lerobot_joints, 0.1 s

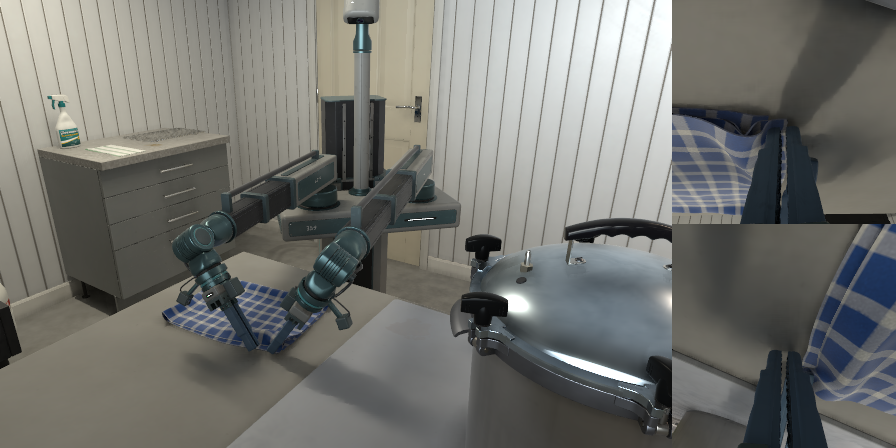R joints 33 119 120 37 -83 -102, 689 -415 27, 43 43 -79, -87 45 -22, 4. L joints -31 206 207 34 -86 -85, 694 -369 18, -23 -50 -83, 91 -42 0, 4. Torso joints 487. Camera 1536 -403 597, -92 18 -35, 20 98 -1
{"right_j1.pos": 32.8, "right_j2.pos": 119.3, "right_j3.pos": 119.8, "right_j4.pos": 36.7, "right_j5.pos": -82.8, "right_j6.pos": -102.0, "right_grip.pos": 5, "left_j1.pos": -30.9, "left_j2.pos": 206.2, "left_j3.pos": 207.4, "left_j4.pos": 33.5, "left_j5.pos": -86.4, "left_j6.pos": -85.1, "left_grip.pos": 5, "t1.pos": 487.4}

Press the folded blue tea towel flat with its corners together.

{"right_j1.pos": 34.7, "right_j2.pos": 116.8, "right_j3.pos": 117.3, "right_j4.pos": 42.4, "right_j5.pos": -83.2, "right_j6.pos": -99.4, "right_grip.pos": 11, "left_j1.pos": -31.0, "left_j2.pos": 206.2, "left_j3.pos": 207.4, "left_j4.pos": 33.0, "left_j5.pos": -86.3, "left_j6.pos": -85.1, "left_grip.pos": 9, "t1.pos": 487.8}
